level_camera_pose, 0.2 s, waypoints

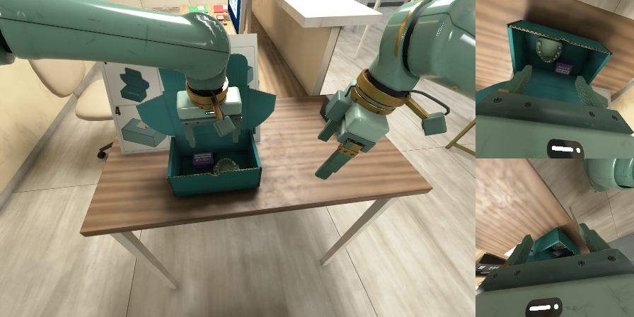R 164 288 274, -24 97 7, -29 0 -96, 91. L -53 319 346, -2 98 18, -99 1 -14, 86. Base. Head -8 48. Camera 461, 0 74 67, 100 0 0
R541572319476597507471500404091 L487580337498598518401501486086 B500500500 E500500

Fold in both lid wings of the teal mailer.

L485578336498598517401500486086 E501500
